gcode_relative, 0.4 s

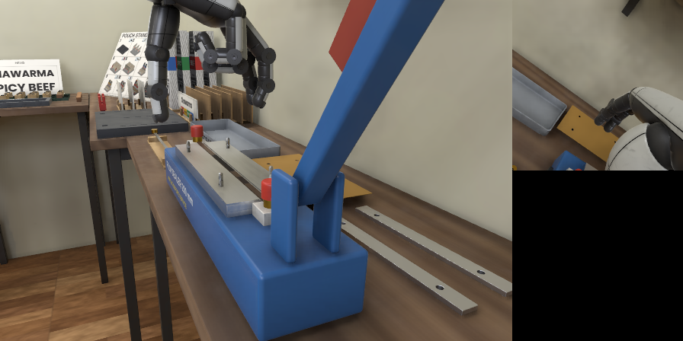R 565 32 131, 10 0 -99, 99 -1 10, 120, tips 21 -5 177, 33 137 178, 9 137 178, -14 57 94, -30 55 85. Base. Camera 411 -507 205, 37 88 -31, 92 -39 0

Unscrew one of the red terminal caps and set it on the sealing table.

G91 G1 X0.0 Y0.0 Z0.0 A0.0 B0.0 C0.0 S98.8
M100 (thumb) 0.4 -10.7 -1.1
M100 (index) -11.3 10.8 -2.2
M100 (middle) -0.8 -72.2 -62.1
